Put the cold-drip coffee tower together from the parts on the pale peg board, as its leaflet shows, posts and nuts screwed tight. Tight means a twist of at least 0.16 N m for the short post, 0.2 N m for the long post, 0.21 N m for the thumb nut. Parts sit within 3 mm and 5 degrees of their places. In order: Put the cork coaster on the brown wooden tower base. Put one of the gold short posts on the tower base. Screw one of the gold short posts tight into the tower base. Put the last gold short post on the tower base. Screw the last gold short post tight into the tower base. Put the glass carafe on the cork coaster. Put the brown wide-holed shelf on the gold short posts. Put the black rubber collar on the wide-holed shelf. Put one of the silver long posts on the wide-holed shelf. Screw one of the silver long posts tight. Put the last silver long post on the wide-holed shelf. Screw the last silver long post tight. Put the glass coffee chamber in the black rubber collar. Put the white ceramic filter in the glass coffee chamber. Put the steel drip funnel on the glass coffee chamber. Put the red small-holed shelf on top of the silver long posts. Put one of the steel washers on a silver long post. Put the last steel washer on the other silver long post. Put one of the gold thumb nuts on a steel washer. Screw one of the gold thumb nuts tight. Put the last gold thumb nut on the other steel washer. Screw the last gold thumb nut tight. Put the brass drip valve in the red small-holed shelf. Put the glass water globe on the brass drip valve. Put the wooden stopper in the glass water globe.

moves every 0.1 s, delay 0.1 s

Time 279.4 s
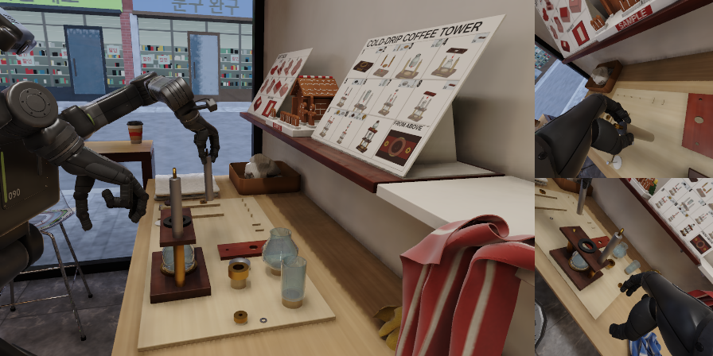C517 R434564398501600500583499556063t515508625i524585626m506586626r490540566l478539559e378521315 L457560509501600501454501411017t515470625i524439625m506437626r490458556l478458551e405506554

L475478445500494501500e501447449
L476478447499495501500e498456448
L477480449499495500500e499466451
L478483454499495500500e500476456
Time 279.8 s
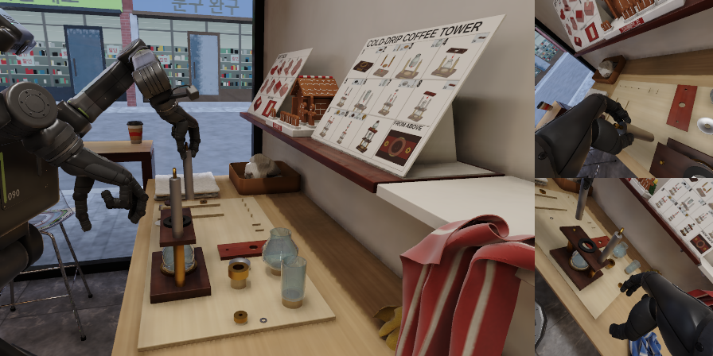C517 R434564398501600500583499556063t515508625i524585626m506586626r490540566l478539559e378521315 L447551486501600501461501408017t515470625i524439625m506437626r490458556l478458551e404487532

L485497470
L493511488500499501500
L497512498
L499506501
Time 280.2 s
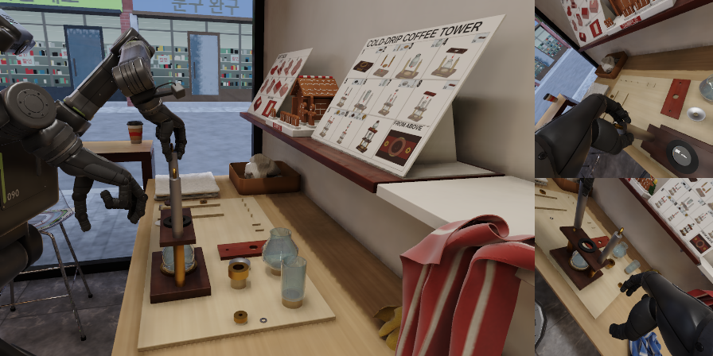C517 R434564398501600500583499556063t515508625i524585626m506586626r490540566l478539559e378521315 L443553478500600501464501407017t515470625i524439625m506437626r490458556l478458551e406485525

L499501500499500500500
L499499500
hold
hold
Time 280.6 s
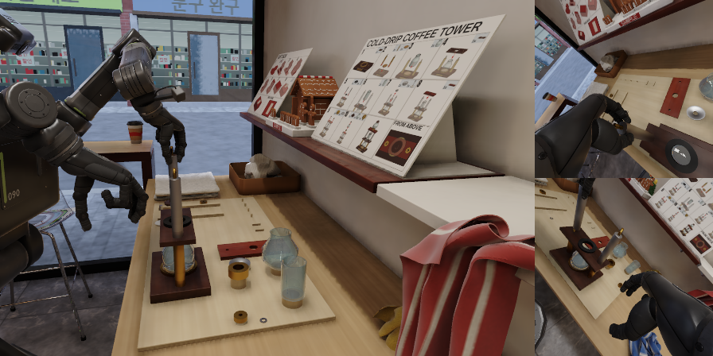C517 R434564398501600500583499556063t515508625i524585626m506586626r490540566l478539559e377521315 L442554478500600501464500407017t515470625i524439625m506437626r490458556l478458551e406485525

Lt501482494m499511495r500499499
hold
L499499502
L499499503
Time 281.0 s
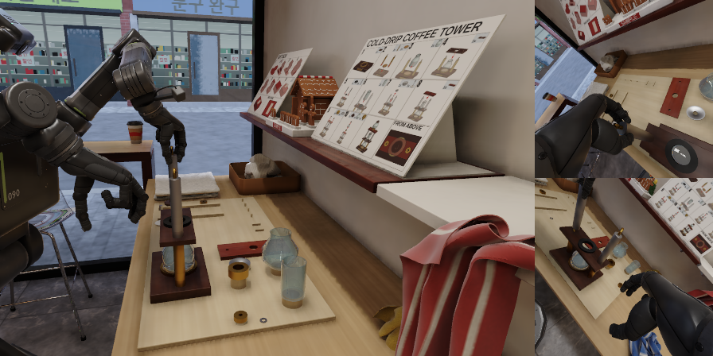C517 R434564398501600500583499556063t515508625i524585626m506586626r490540566l478539559e377521315 L443554478500600500464500407017t515470625i524439625m506437626r490457556l478458551e406485525

hold
hold
hold
L500503502501500501500
L501507502501500502500
